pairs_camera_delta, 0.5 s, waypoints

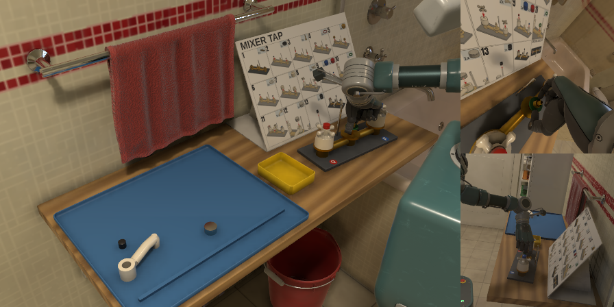R 330 -68 1217, -2 81 58, 54 -48 69, 16, tips 16 24 107, 17 67 108, 6 44 64, -10 42 57, -22 41 52. Base. Camera 698, 1 -82 -57

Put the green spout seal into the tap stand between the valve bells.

position x=-1 y=+11 z=+7 rotation rx=+2.1 ry=-1.9 rz=+2.8 grip=-15 thumb thumb_x=+0 thumb_y=+2 thumb_z=-1 index index_x=+1 index_y=-5 index_z=-2 middle middle_x=+0 middle_y=+0 middle_z=+0 ring ring_x=+0 ring_y=+0 ring_z=+0 little little_x=+0 little_y=+0 little_z=+0 | base forward=+0 left=+0 turn_left=+0.0
